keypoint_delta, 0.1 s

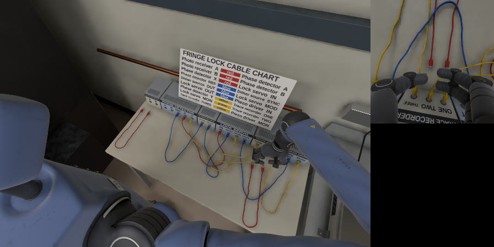R 343 925 355, -1 100 1, -96 -1 30, 16, tips 0 -20 158, 15 19 160, -15 18 160. Base. Camera 1001, -6 84 54, 100 7 0

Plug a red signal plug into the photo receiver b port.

R506500496506501498497501501t500500500i500500500m500500500
